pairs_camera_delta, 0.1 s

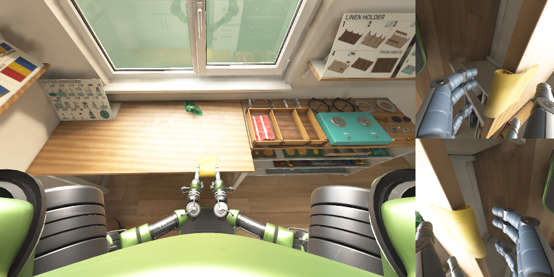R 48 265 880, -12 -7 99, -7 100 7, 101, tips 0 -97 132, 12 21 147, -12 21 147. L -51 264 881, 13 -8 99, -7 -100 -7, 101, tips 0 97 133, 12 -21 147, -12 -21 147. Base. Head 0 58. Camera 1645, 0 -53 -85

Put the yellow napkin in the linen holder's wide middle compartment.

R: position x=+1 y=-4 z=+5 grip=-1 thumb thumb_x=+0 thumb_y=+0 thumb_z=+0 index index_x=+0 index_y=+0 index_z=+0 middle middle_x=+0 middle_y=+0 middle_z=+0 | L: position x=-1 y=-6 z=+4 grip=-1 thumb thumb_x=+0 thumb_y=+0 thumb_z=+0 index index_x=+0 index_y=+0 index_z=+0 middle middle_x=+0 middle_y=+0 middle_z=+0
